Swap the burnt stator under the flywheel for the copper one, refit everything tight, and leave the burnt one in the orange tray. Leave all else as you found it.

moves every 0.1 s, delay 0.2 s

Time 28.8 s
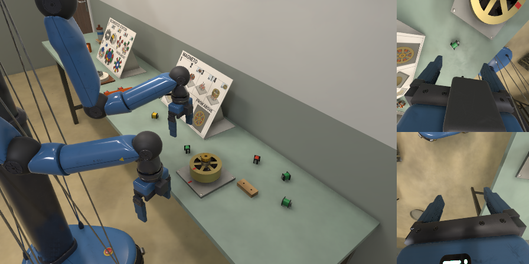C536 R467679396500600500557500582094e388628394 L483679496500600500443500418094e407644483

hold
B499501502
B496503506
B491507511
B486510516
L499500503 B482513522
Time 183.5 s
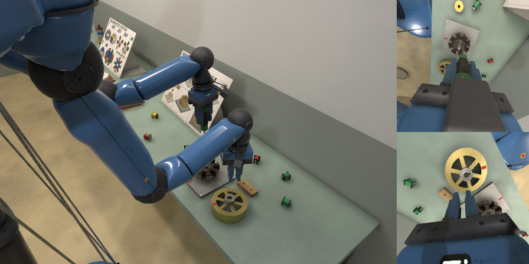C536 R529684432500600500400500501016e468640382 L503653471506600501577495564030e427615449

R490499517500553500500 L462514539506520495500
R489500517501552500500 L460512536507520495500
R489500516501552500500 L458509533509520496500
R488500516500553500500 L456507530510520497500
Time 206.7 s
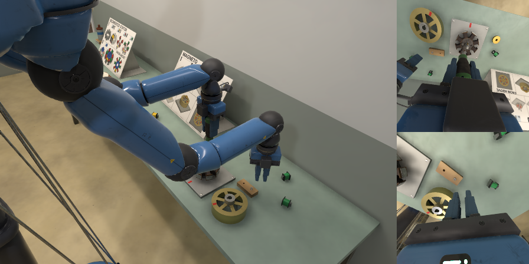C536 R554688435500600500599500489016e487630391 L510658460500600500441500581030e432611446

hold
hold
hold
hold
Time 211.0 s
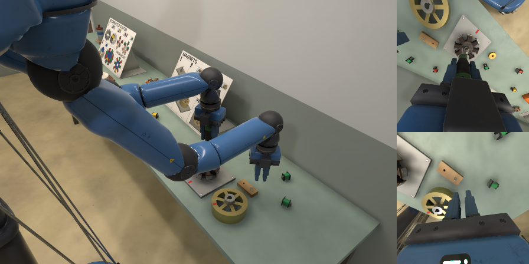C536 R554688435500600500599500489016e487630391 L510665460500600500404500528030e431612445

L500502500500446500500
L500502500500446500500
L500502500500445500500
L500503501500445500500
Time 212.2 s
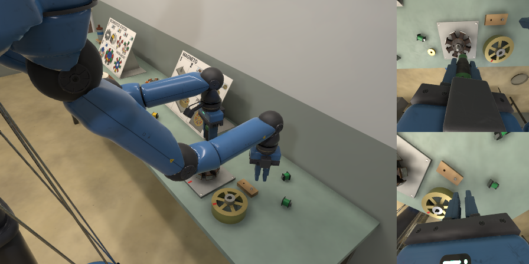C536 R554688435500600500599500489016e487630391 L510665460500600500549500413030e431612445

L499502501500446500500
L499502501500446501500
L499502500500446501500
L499502500500445500500
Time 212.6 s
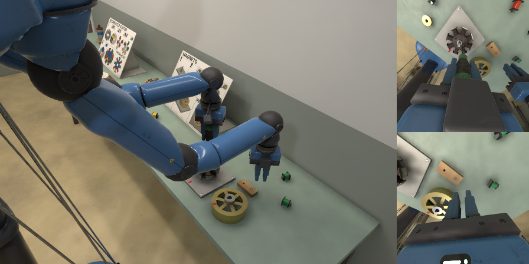C536 R554688435500600500599500489016e487630391 L510665460501600500597499477030e431612446

L499502500500446500500
L499502500500446501500
L499502500500446501500
L499502500500446500500
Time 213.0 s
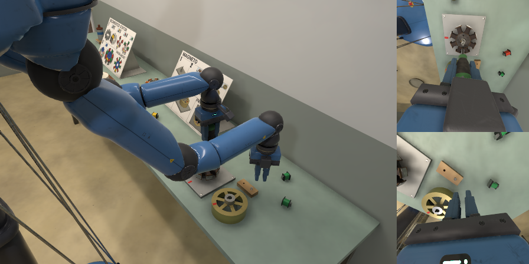C536 R554688435500600500599500489016e487630391 L510665460501600500583500556030e431612446

L499502500500449500500
L499502500500468501500
hold
hold
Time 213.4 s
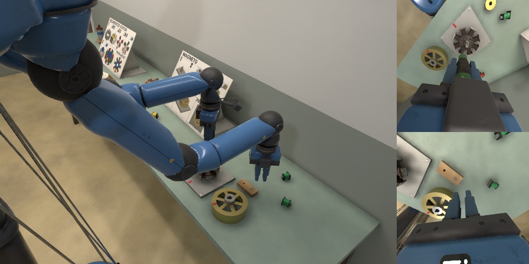C536 R554688435500600500599500489016e487630391 L510665460501600500518500598030e431612446

L499502500500500500500
hold
hold
L500498500500505501500
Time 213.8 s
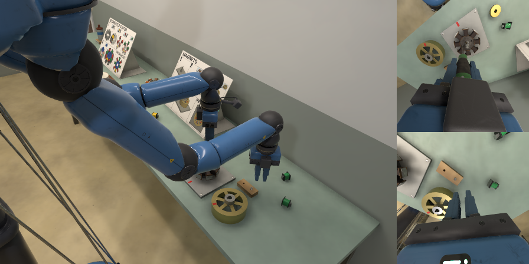C536 R554688435500600500599500489016e487630391 L510665460500600500508500600030e431612445

L500493500500509501500
L500483500500507500500
L499474500500504500500
L499467500
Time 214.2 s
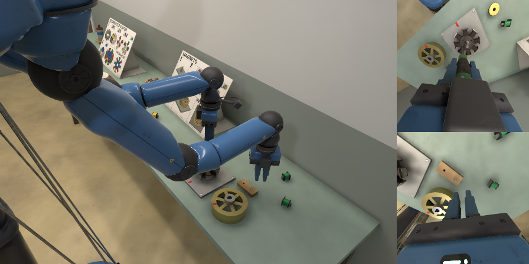C536 R554688435500600500599500489016e487630391 L510664460500600500515500599030e431612446

R499498500 L498466503500501500500
R494492505500498500500 L494480512500506498500
R486487512500496500500 L489498522501513497500
R472490521500493500500 L481511534502519496500
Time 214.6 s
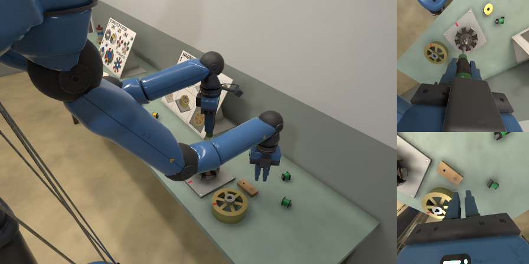C536 R554688435500600500599500489016e487630391 L509651460500600500519500598030e432610446

R460495528500490500500 L473516543503524494500
R452498530500488500500 L468518544504527494500
R448499529500487500500 L465517542505527494500
R448499525500487500500 L462514538507527495500
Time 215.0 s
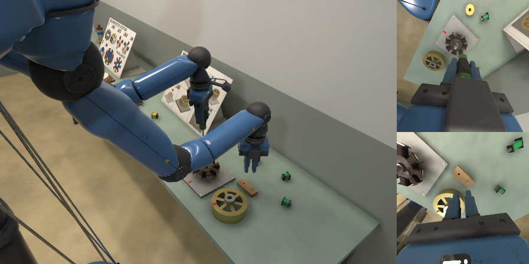C536 R540684445500600500600500502016e477634394 L500655477509600502549494587030e420621453

R450499521500487500500 L460512535509527495500
R458503515500490501500 L458511533510527496500
R468507510500492501500 L456509530511527497500
R482513505 L455507526512526498500
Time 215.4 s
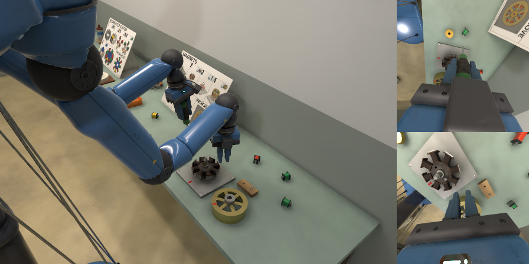C536 R520684455501600500598499520016e469637394 L485660492518598506576482563030e407630455

R493517502 L454504524513526499500
R498511500 L452502520513526501500
L451500516514526501500
R500500499 L450498512515525502500
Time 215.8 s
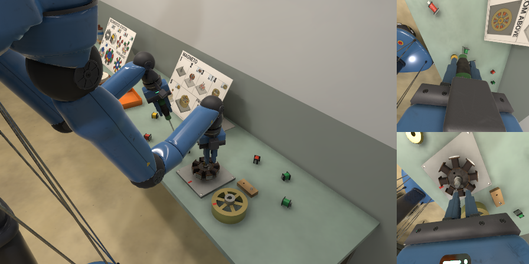C536 R511690458500600500596500527016e465638393 L462663505527595516594470518030e385640451

L449495509516524503500
L450492506517524505500
L451490504518524506500
L453489501517523507500
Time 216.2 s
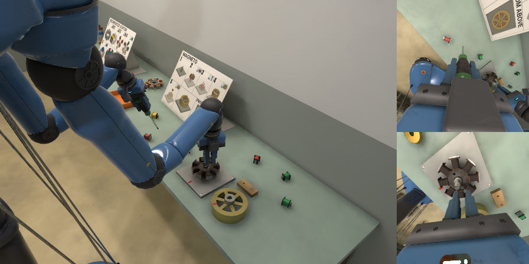C536 R511690458500600500596500527016e465638392 L439662510532591526593475475030e369644441

L457488498516521508500
L469489497513515507500
L481492498508509505500
L491496499504505502500
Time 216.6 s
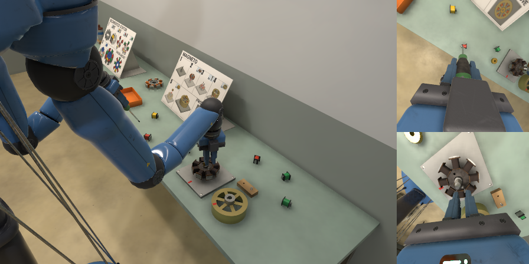C536 R511690458500600500596500527016e465638392 L421658510534587537582492444030e361645432

hold
hold
hold
hold
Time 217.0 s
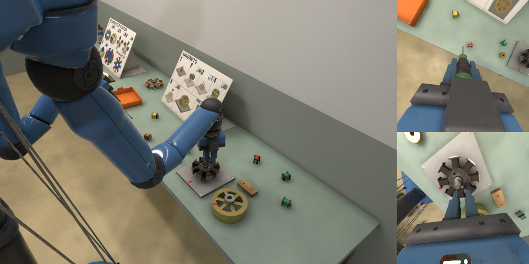C536 R511690458500600500596500527016e465638392 L416655509534585540577500436030e358645427

hold
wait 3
L501500500
hold
hold
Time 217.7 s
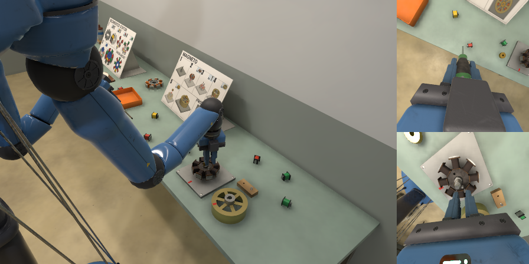C536 R511690458500600500596500527016e465638392 L416656509534585540577500436030e358645427

hold
R500505500
R500512500500499500500
R500517500
